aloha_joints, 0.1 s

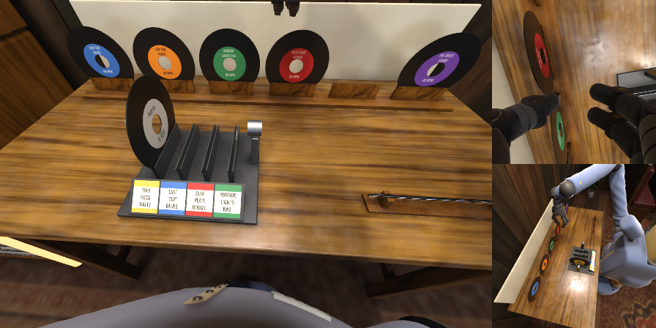R joints 155 14 -123 100 -68 59 -3, 635 -7 1040, 0 1 -100, -99 16 0, 34, tips 0 -29 177, 15 27 178, -15 27 178. Torso joints 305. Base. Head 8 50. Camera 130 9 1117, 64 9 -77, 14 -99 0
[2.708, 0.253, -2.148, 1.744, -1.185, 1.035, -0.045, 0.22, 0.000, -0.029, 0.177, 0.015, 0.027, 0.178, -0.015, 0.027, 0.178, 0.305, 0.000, 0.000, 0.000, 0.141, 0.871]

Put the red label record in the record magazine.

[2.706, 0.248, -2.217, 1.706, -1.182, 1.028, -0.249, 0.23, 0.000, -0.029, 0.176, 0.015, 0.028, 0.178, -0.015, 0.028, 0.178, 0.305, 0.000, 0.000, 0.000, 0.141, 0.870]
